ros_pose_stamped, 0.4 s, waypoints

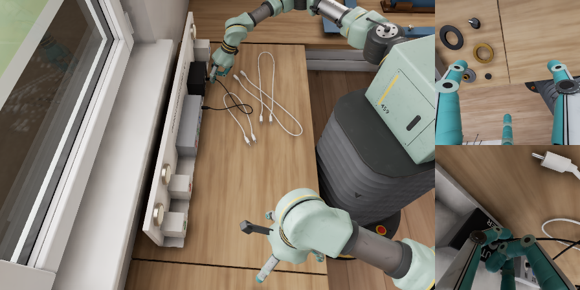R 509 -528 756, 42 6 -90, -10 99 2, 6, tips 0 -2 141, -18 -10 95, -8 7 148. L 561 242 991, 0 0 -100, 0 -100 0, 142, tips 0 82 147, 71 -41 147, -71 -41 147. Base. Camera 716 338 1690, -11 -50 -86, -96 29 -4
right_pose: {position: {x: 0.5088, y: -0.5279, z: 0.7563}, orientation: {x: -0.049, y: 0.974, z: 0.020, w: 0.218}}
right_gripper: {position: 0.0064}
right_thumb: {thumb_x: 0.0000, thumb_y: -0.0020, thumb_z: 0.1408}
right_index: {index_x: -0.0179, index_y: -0.0101, index_z: 0.0951}
right_middle: {middle_x: -0.0082, middle_y: 0.0074, middle_z: 0.1476}
left_pose: {position: {x: 0.5608, y: 0.2419, z: 0.9912}, orientation: {x: -1.000, y: 0.000, z: 0.001, w: 0.000}}
left_gripper: {position: 0.1421}
left_thumb: {thumb_x: 0.0000, thumb_y: 0.0820, thumb_z: 0.1466}
left_index: {index_x: 0.0711, index_y: -0.0410, index_z: 0.1465}
left_middle: {middle_x: -0.0711, middle_y: -0.0411, middle_z: 0.1465}
base: {forward: 0.0000, left: 0.0000, turn_left: 0.000}

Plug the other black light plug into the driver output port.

right_pose: {position: {x: 0.5170, y: -0.5303, z: 0.7582}, orientation: {x: -0.049, y: 0.974, z: 0.019, w: 0.219}}
right_gripper: {position: 0.0054}
right_thumb: {thumb_x: 0.0000, thumb_y: -0.0045, thumb_z: 0.1396}
right_index: {index_x: -0.0178, index_y: -0.0100, index_z: 0.0951}
right_middle: {middle_x: -0.0017, middle_y: -0.0081, middle_z: 0.1405}
left_pose: {position: {x: 0.5609, y: 0.2416, z: 0.9912}, orientation: {x: -1.000, y: 0.000, z: 0.001, w: 0.000}}
